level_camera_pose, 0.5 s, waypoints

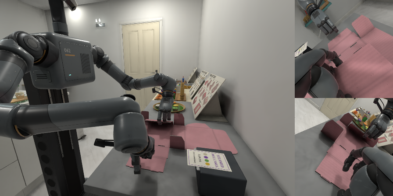R -28 334 395, 2 99 10, 25 -10 96, 23, tips 17 19 108, 26 73 109, 6 44 75, -13 40 67. L 79 310 667, 1 100 0, 25 0 97, 29, tips 17 -15 111, 27 -77 111, 6 -44 70, -13 -41 63. Base. Camera 362, -1 25 97, 100 2 0
R493584349502599510525490596023t500500500i500500500m500500500r500500500 L520578417501600500525500597029t500500500i500500500m500500500r500500500 B500500500

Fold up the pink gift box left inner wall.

L519569418500600500525500597037t500506503i501494505m500500504r500501504
